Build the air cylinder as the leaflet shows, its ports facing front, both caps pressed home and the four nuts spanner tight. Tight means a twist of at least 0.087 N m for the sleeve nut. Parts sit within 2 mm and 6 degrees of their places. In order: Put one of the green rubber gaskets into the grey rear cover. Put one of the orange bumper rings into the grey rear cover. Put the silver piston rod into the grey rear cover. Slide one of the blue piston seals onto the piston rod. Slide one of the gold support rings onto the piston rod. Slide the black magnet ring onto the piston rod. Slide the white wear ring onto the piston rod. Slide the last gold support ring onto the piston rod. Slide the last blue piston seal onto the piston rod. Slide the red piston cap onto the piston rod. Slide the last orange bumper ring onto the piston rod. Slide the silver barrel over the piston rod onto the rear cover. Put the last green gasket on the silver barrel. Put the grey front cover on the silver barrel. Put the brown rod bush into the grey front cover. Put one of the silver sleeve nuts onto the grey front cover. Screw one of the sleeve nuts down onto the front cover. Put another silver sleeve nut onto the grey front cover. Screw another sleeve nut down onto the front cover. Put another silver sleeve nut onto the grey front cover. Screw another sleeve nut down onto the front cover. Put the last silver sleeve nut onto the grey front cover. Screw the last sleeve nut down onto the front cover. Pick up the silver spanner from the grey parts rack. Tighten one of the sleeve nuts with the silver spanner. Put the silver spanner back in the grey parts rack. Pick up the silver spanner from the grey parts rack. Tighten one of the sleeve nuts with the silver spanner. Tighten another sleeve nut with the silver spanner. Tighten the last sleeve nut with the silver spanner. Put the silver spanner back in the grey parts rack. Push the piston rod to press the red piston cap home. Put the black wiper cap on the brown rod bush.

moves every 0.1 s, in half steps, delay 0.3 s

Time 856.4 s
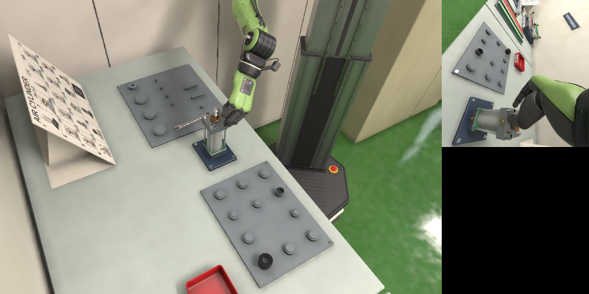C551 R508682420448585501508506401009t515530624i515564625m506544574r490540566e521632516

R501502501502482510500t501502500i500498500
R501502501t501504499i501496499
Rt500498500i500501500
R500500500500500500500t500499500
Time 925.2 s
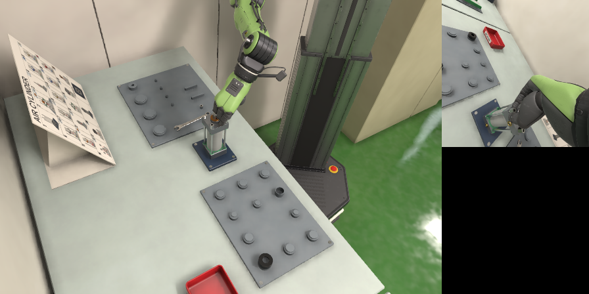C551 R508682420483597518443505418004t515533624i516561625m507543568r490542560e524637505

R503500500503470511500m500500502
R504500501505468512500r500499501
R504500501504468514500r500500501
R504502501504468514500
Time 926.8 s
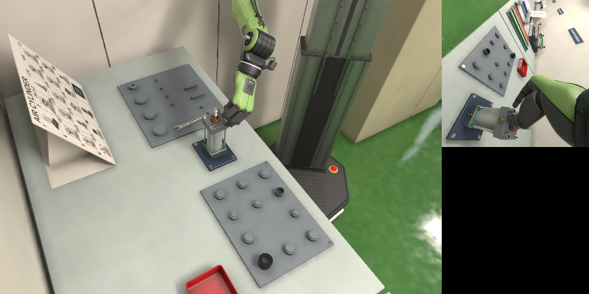C551 R508682420443582496518508402008t515530625i515563625m506543574r490540566e521632517

R500500500t501508498i501493498m500500497r500500497
Rt501511497i501490497
Rt501510497m500500497r500500497
Rt501510497m500500497r500500497
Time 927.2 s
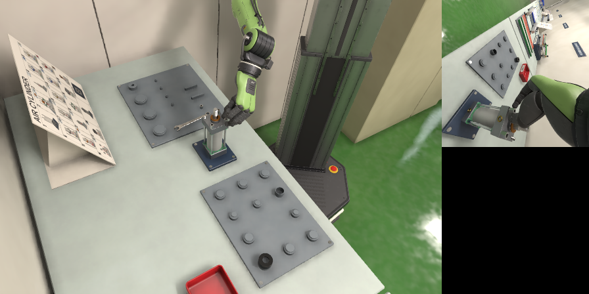C551 R508682420439579491528511405003t515534624i516560625m506544574r490540566e521631519

R501500499500504497500m500500497
R501498499500510494500t501510497m500500497r500500497
R500498497498516490500i501492498m500500497
R500498497498524487500t501510497i501491497m500500497r500501497
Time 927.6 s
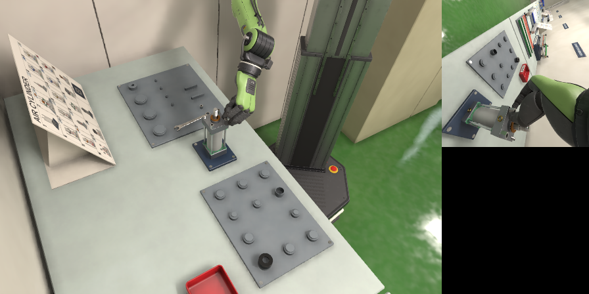C551 R508682420439579491528510404000t515537623i516558624m506544569r490541561e521631518

R498498496498528485500
R498498496498530485500t501511497m500501498r500501498
R497498497498530485500
R497498497496530486500
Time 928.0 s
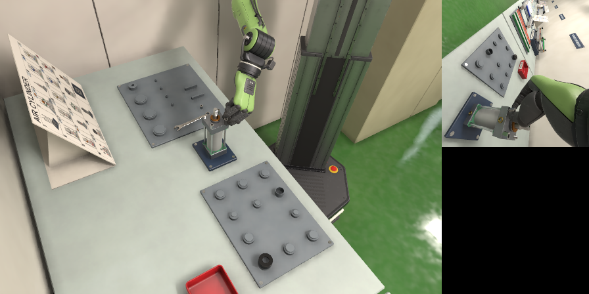C551 R508682420445583498515508401000t515537624i516558624m506544565r490541558e522633516

R497498497496530486500m500501499r500501499
R497498497496532486500
R497500497496532486500
R497500497496532486500
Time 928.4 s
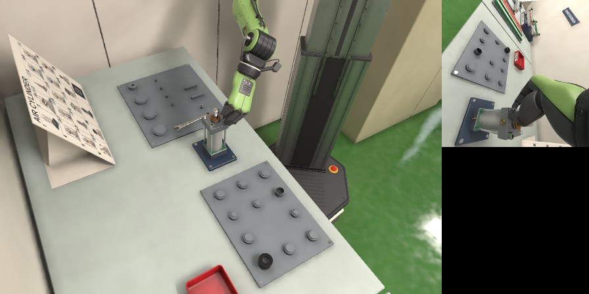C551 R508682420455589507494505400000t515537624i516558624m506545564r490542556e522634513

R496500499495532488500
R496500499495532488500
R496500499497532489500
R497500497497532489500
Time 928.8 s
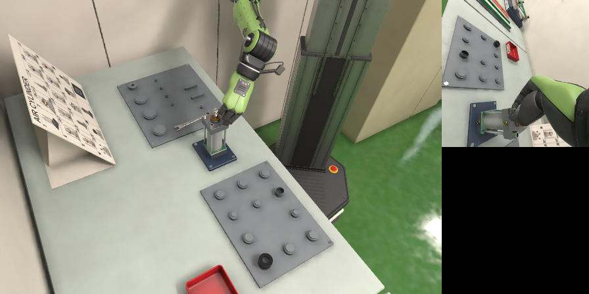C551 R508682420467593514472504404000t515537624i516558624m506545563r490543556e523635510

R497500497498528490500
R497500500497524492500
R497500500498516496500t501506498i501496499
Rt500498500i500501500
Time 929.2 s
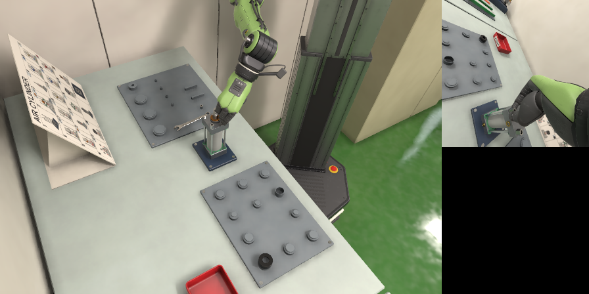C551 R508682420477596517453504412000t515537624i516558624m506545563r490543556e523636507

Rt500496501i499504501
R500500500500500500500t500495501i499505501
R500500500t500494500m500500501r500500501
Rm500499504r500499503
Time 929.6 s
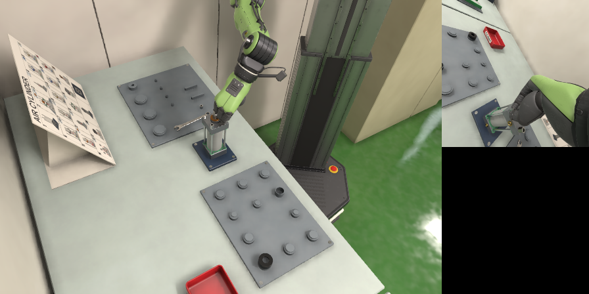C551 R508682420483597518443505418000t515538623i516556624m506545563r490543556e524637505

Rt500497500i499502500m500499505r500498505
Rm499500506r500499505
Ri499502501m499500506r500499505
Rm500499505r500499504
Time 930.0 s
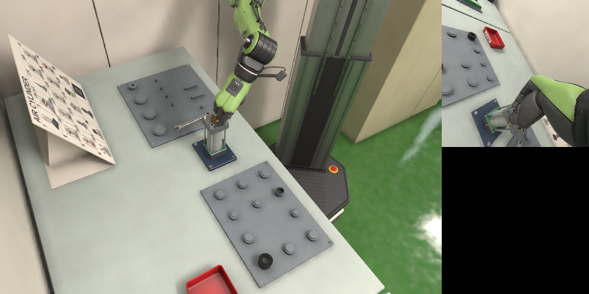C551 R508682420483597518443505418006t515532624i516561625m507544565r490542558e524637505

Rr500499503
Rt501499500m500500502r500500502
hold
Rr500500501
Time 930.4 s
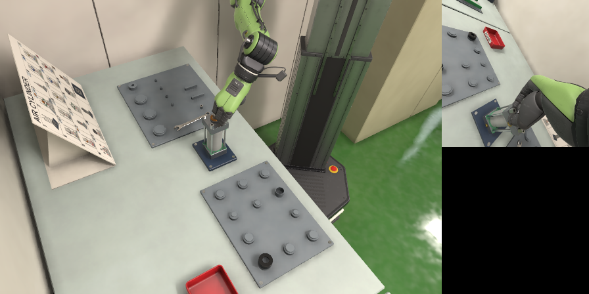C551 R508682420483597518443505418008t515531624i515563626m507544572r490540563e524637505

hold
hold
hold
hold
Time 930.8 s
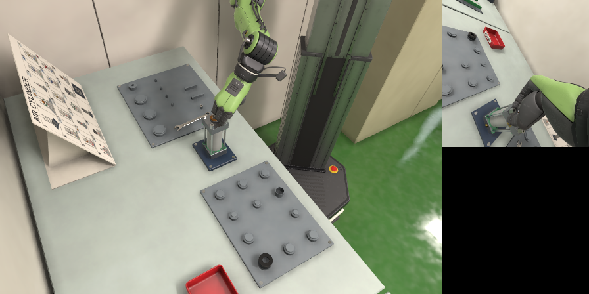C551 R508682420483597518443505418009t515530624i515563626m507544574r490540565e523637505

R501500501500492503500
R503500500502484504500
R503500500503476508500
R503500500503470511500
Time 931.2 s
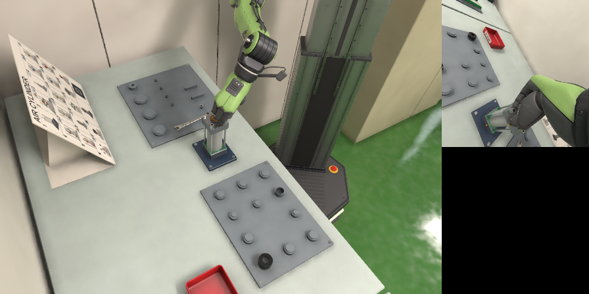C551 R508682420483597518443505418009t515530624i515563626m507544574r490540566e523637506

R504500501503468511500
R504500501503468511500
R504500501505468512500
R504502501504468514500
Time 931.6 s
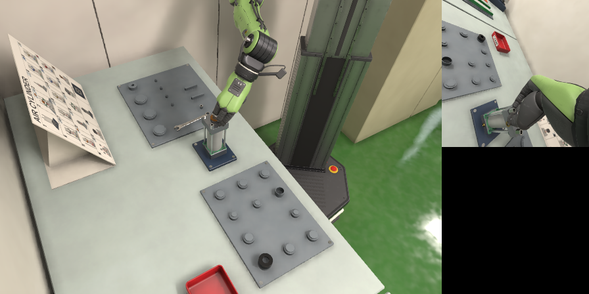C551 R508682420473595516459504409009t515530624i515563626m507544574r490540566e523636509

R503502500504468514500
R504502501504468514500
R504500501504470514500
R503500503504470514500
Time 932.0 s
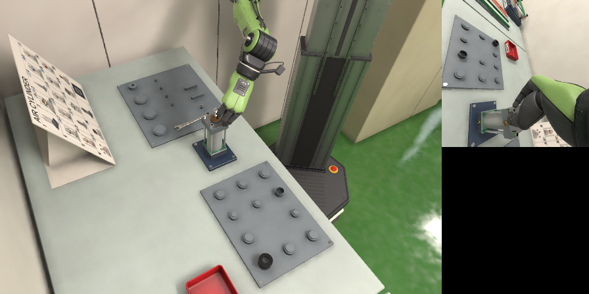C551 R508682420462592511481504402009t515530624i515563626m507544574r490540566e522634512

R503502503502470515500
R504502501502470515500
R503502503502470515500
R503502503502472515500t499502501i500498500
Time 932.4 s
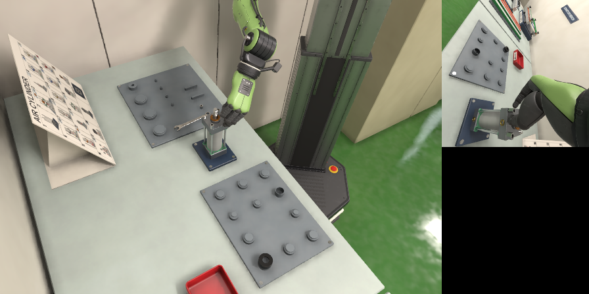C551 R508682420450587504503506400009t515530624i515563626m507544574r490540566e522633515

R503502503502478513500t500504499i501494498
R503502503502484510500t500502500i500499500
R501502501502490507500i500501500
hold
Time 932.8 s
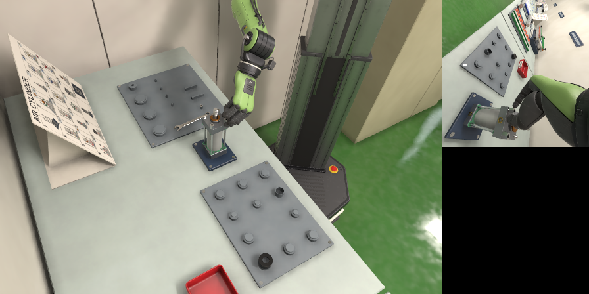C551 R508682420441581494523509403007t515531625i515562626m507544574r490540566e521631518

R503500500500500500500
Rt500504500i500496500
R500500500t500505500
Rt500501500i500499500
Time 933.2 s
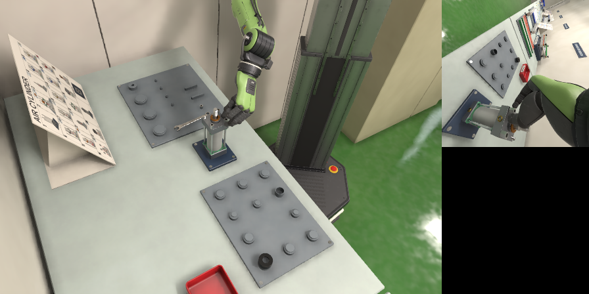C551 R508683420439578491528511405006t515532624i515561625m507544574r490540566e521631519

R500500500t500505498i501496498
Rt501509497i502491497m500500497r500500497
Rt501512496i502488496
Rm500500497r500500497
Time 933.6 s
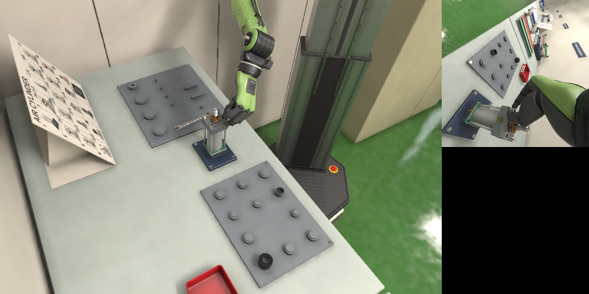C551 R508683420439579491528511405001t515535624i516559625m507544574r490540566e521631519

R500498500498506496500m500500497r500500497
R499498499498514493500m500500497
R500498497499522489500m500500497r500500497
R500498497498526485500m500500497r500501497
R499498499496528483500
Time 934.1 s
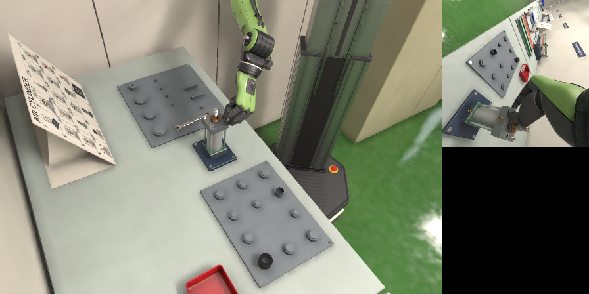C551 R508683420440580492525510404000t516537624i516558625m507544569r490540561e521631518

R497498497498530485500m500500497r500501498
R497498497498530485500
R497498497496530486500
R497498497496532486500m500501498r500501499
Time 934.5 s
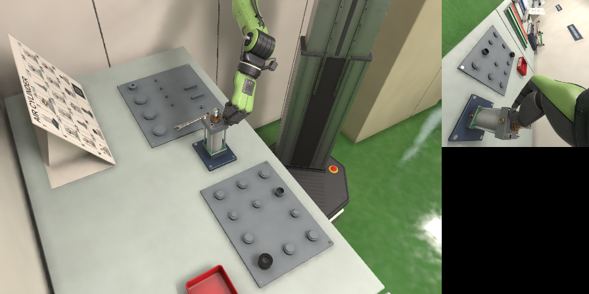C551 R508683420447585500510506401000t515537624i516557625m507544566r490541558e522632516

R497498497496532486500
R497498497496532486500
R497498500496530486500
R497498500495530488500
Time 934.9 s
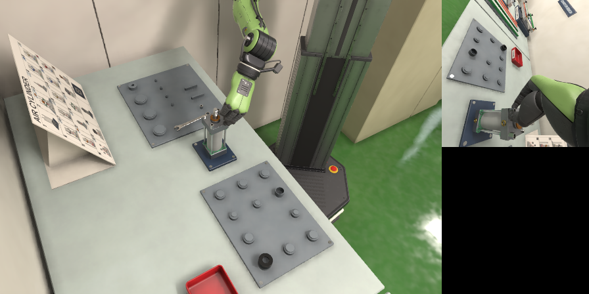C551 R508682420459591510485504401000t515537624i516557625m507545563r490542556e523635512

R497498500497532489500
R497498500498532487500
R499500499497532489500r500501499
R499500499497526492500
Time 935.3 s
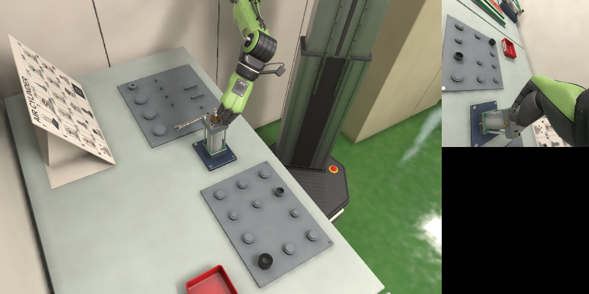C551 R508682420471595515464503407000t515538623i516556624m507545563r490542556e523636509

R499498501498520493500t502506498i501495498
R499498501500512497500t501502500i500499500r500499501
Rt501499500i500501500
Rt500497500i499503500
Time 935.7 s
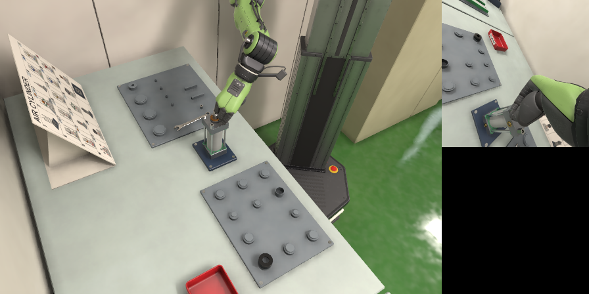C551 R508683420482597518446505416000t514540623i517554624m507545563r490543555e524637506

Rt500496500i499504500
R500500500
Rt501497500i500502500m500499502r500500501
Rt501496501i500503501m500499505r500499505
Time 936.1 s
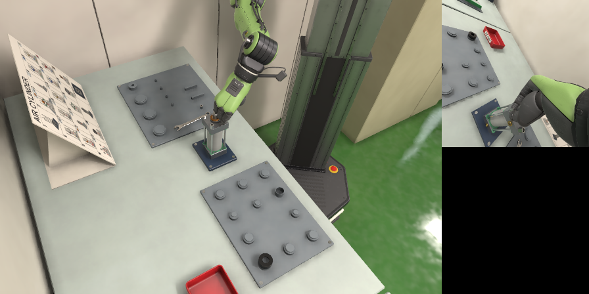C551 R508682420483597518443506418000t515538623i516557624m507545563r490542556e524637505

R500500500500498500500t500496501i499503501m500500506r500498506
R503500500500492503500i499503501m499500506r500499506
R503500500502484504500m499499505
R503500500502476507500t500499500m499499504r500500502
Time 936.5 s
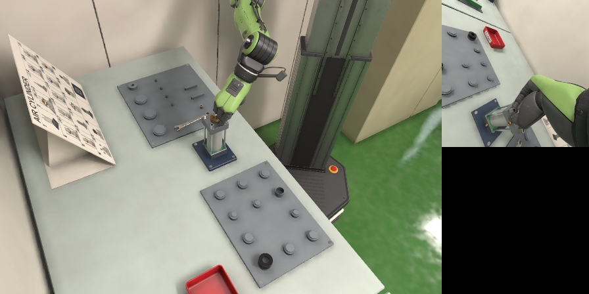C551 R508682420483597518443506418004t515533623i516561625m507544566r490541560e524637505

R503500500503470511500i500501500m500500503r500500502
R504500501503468511500m500500502
R504500501503468511500
R504500501504468514500
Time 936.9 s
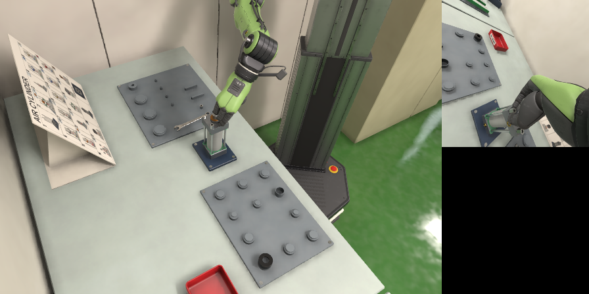C551 R508682420477596517454504411007t515531624i515563625m506543572r490541564e523636508

R503500500504468514500
R503502500504470514500
R503502503504470514500
R504502504504470514500
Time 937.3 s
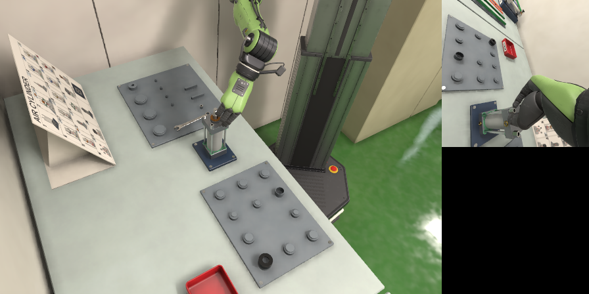C551 R508682420464593513476504403008t515531624i515563625m506543574r490541565e522635511

R504502501504470514500
R504502501502470515500
R504502501502470515500
R504502504502470515500
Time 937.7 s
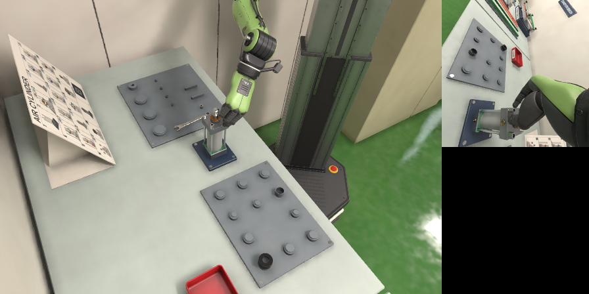C551 R508682420453588506497505400008t515531624i515563625m506543574r490541566e522633514

R503502503502472515500t500499500
R503500503504476514500t500503499i500496499
R503502503502482510500t500501500i500498500
R501502501500490506500t500503499i500497499
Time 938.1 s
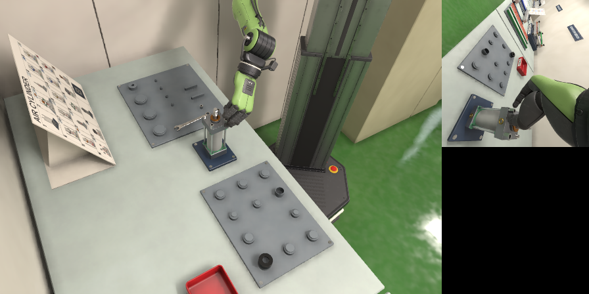C551 R508682420443582496518508402008t515531624i515563625m506543574r490541566e521632517

Rt501507499i501493498m500500497r500500498
Rt500500501i500501501m500500501r500500501
Rt500500501i500499500m500500501r500499500
Rt500504498i501494498m500500499r500500498
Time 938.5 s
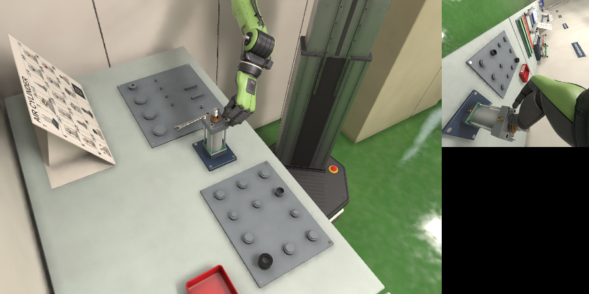C551 R508682420439578491528511405004t515533623i516560625m506543574r490541565e521631519

R501500499500502500500t501512496i502487496m500500497
R501500499500508497500m500500497r500500497
R500498500500514492500i502490497m500500497r500500497
R499498499498520487500m500500497
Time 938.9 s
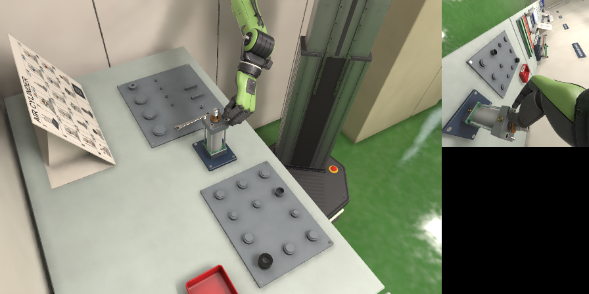C551 R508683420439579491528511405000t515535623i516558624m506543572r490541563e521631519

R497498497496526486500m500500497r500500497
R499498499498530485500m500500497r500501497
R499498499498530485500
R497498497498530485500i501490496m500500497r500501498
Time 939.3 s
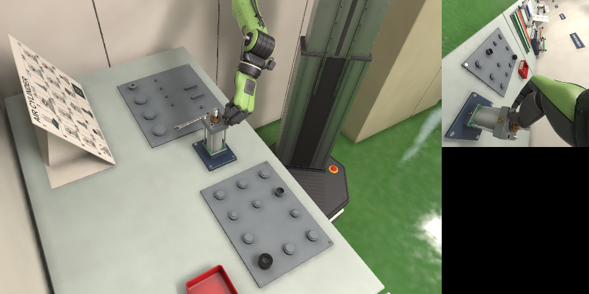C551 R508683420445583498515507401000t515536623i517557625m506543568r490541560e521632517

R499498499496530486500
R499498499496532486500
R497498497496532486500m500501498r500501499
R497498497496532486500
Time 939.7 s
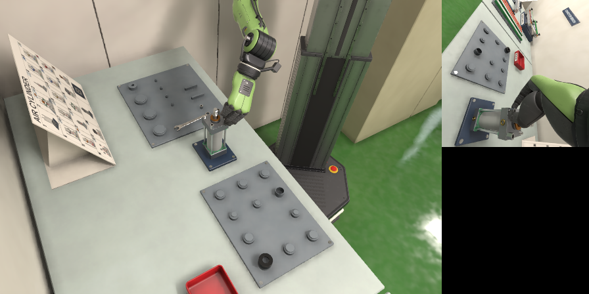C551 R508683420455589507494505400000t515536623i516557624m506544565r490542557e522634513

R497498500495530488500
R497498500495530488500
R497498500497532489500
R497498500498534487500
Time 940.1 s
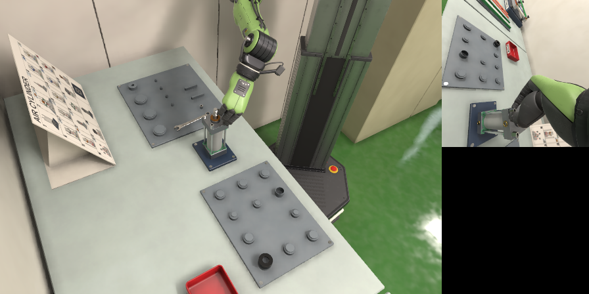C551 R508683420467593513472504404000t515536623i516557624m506545563r490543556e523635510

R497500500497532489500i501493498
R499498499497526492500
R500498500498520493500t501505499i501495499
Rt500501500i500499500
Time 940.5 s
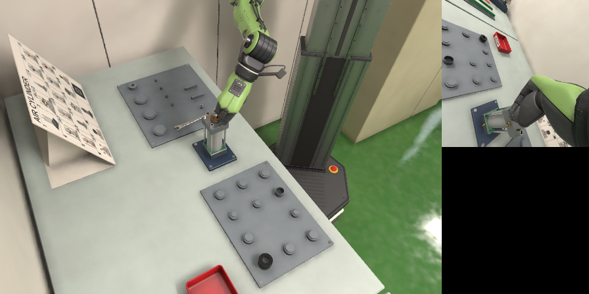C551 R508683420479596517451505413000t515539622i517554623m506545563r490543556e523636507

R500500500499504499500t500498500i500502500m500500501
Rt500497500i499503500
R499500501
Ri500502500r500500501
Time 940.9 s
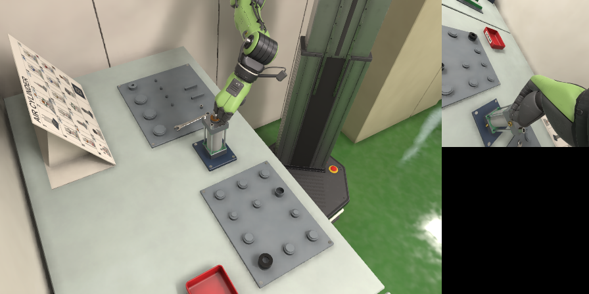C551 R508682420483597518443505418000t514538623i517555624m506545563r490543556e524637505

Rt501497501i500503500m500499504r500498505
Rt500496501i499504501m500500506r500499505
Rt500496501i499504501m500500506r500499505
Rt500497501i499503501m500500506r500499505
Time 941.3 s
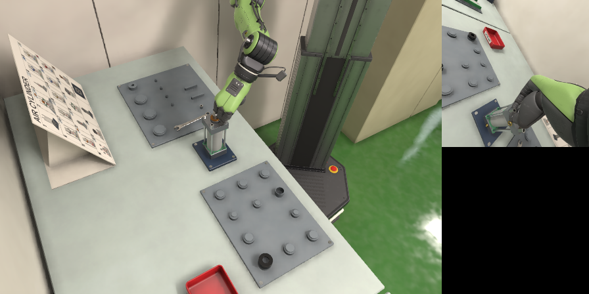C551 R508682420483597518443505418001t515535623i516558624m506544565r490542558e524637506

hold
hold
hold
hold
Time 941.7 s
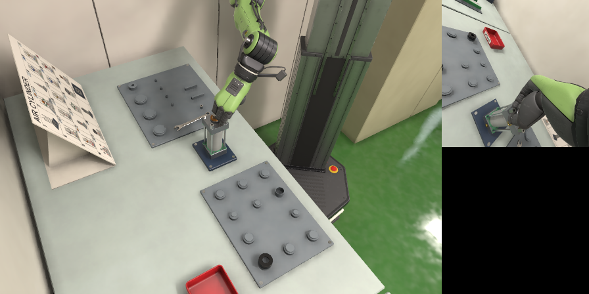C551 R508682420483597517443505418007t515531624i516563625m507544573r490540565e523637506

R500502500
hold
Rt500499500m499500501r500500501
hold
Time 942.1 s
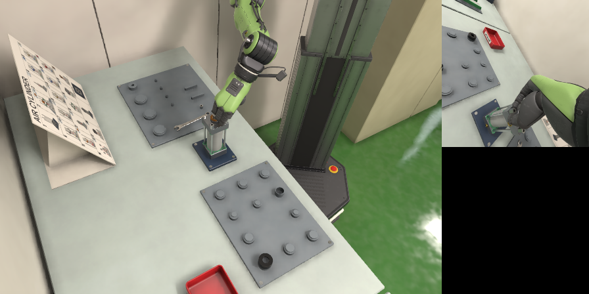C551 R508682420483597517443505418008t515531624i515563625m507544573r490540565e523637506

hold
hold
hold
hold
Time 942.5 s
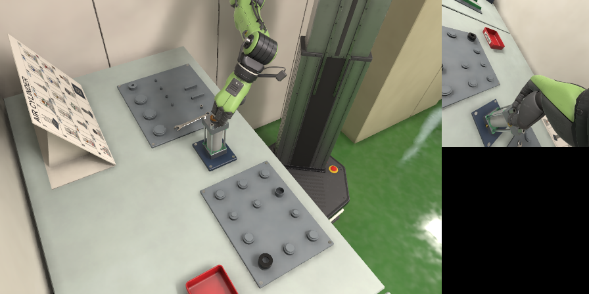C551 R508682420483597517443505418008t515530624i516563625m506544574r490540566e523637505

hold
R501502501503492503500
R501500501503484505500
R503500500503476508500i499501500
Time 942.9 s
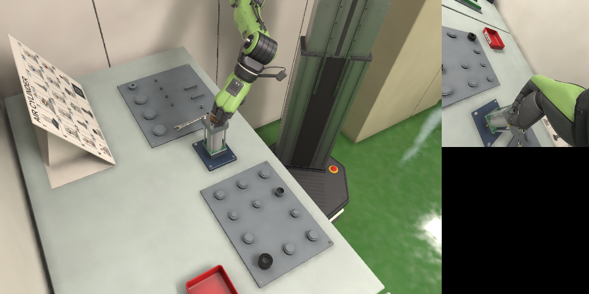C551 R508682420483597517443505418009t515530624i516563625m506544574r490540566e523637505

R503502500503470511500
R504502501503468511500
R504500501503468511500
R506500500504468514500
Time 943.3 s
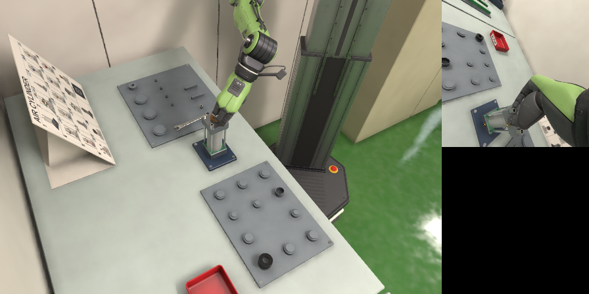C551 R508683420475595517457504410009t515530624i515564625m506544574r490540566e523636508

R504500501504468514500
R504500501504468514500
R503502503504468514500
R503502503504470514500
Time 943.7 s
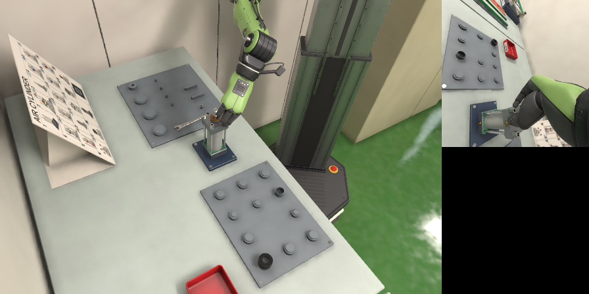C551 R508682420463592512478504403009t515530624i515564625m506544574r490540566e523635511

R504502501504470514500
R504502501504470514500
R504502501502470515500
R503502503502470515500
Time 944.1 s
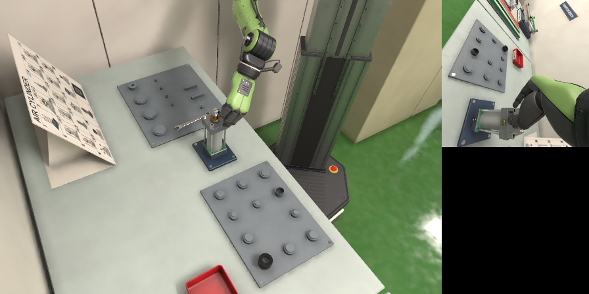C551 R508682420452587505500506400009t515530624i515564625m506544574r490540566e522633514

R503502503502472515500i500499500
R503502503502476513500t501505499i501495499m500500499r500500499
R501502501502482510500t500502500i500498500m500499500r500500501
R501502501t501504499i501496499r500500499
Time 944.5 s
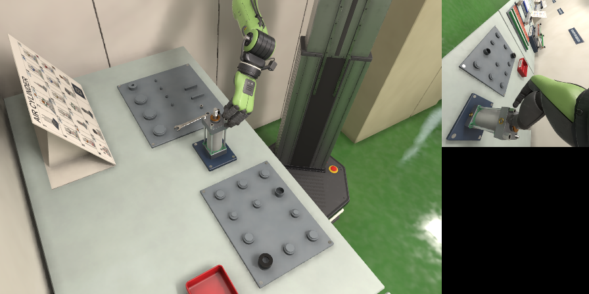C551 R508683420442581495521509403009t515530624i515564625m506544574r490540566e521632517

Rt500498500i500501500r500500501
R500500500500500500500t500499500
Rt500502501i500498501
hold
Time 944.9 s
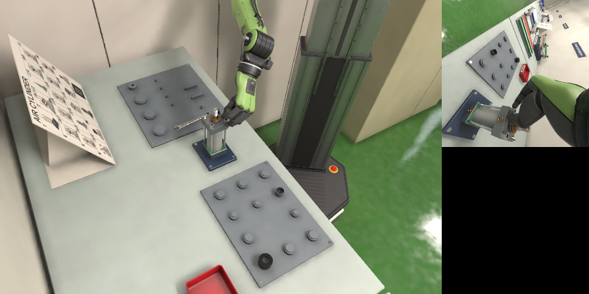C551 R508683420439579491528510405004t515532624i516561625m506543574r490540566e521631519

Rt500504500i500496500r500500499
Rt500503499i501496499
Rt500507497i501492497m500500498r500500497
Rt501509497i502491497m500500497r500500497
Ri502491497m500500497r500500497
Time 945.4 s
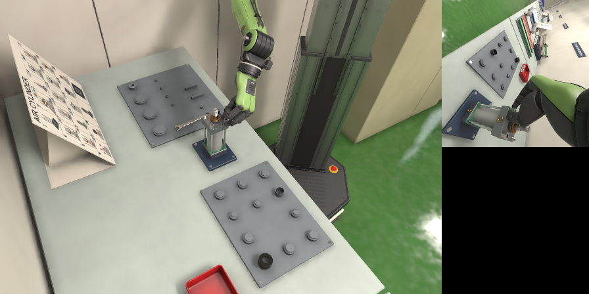C551 R508683420439579491528510405000t515535624i516558626m506543574r490540565e521631519

R501498501500506497500m500500497r500500497
R501498499500514492500t501509498i501491497m501500497r500500497
R501498499498522487500t501509497i501490496m501500497r500500497
R500498497498526485500t501511497i501489496m500500497r500501497
R499498499498528485500t502512496i502488496m500500497r500501497
